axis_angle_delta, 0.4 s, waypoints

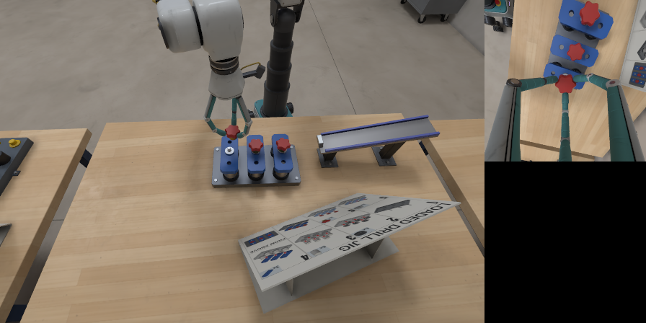R 652 -425 199, -1 1 -100, 90 -43 -1, 37, tips 0 -24 198, 23 13 199, -21 12 199. Base. Camera 1067 -494 679, -53 12 -84, 26 96 -3

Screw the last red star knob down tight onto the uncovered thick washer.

position: 0.1 -1.5 -3.4; rotation: -0.12 -0.07 0.99 3.0; gripper: 2.2; thumb: 0.0 1.9 -0.5; index: -2.5 -1.5 -0.9; middle: 2.3 -1.4 -0.9
base: 0.0 0.0 0.0
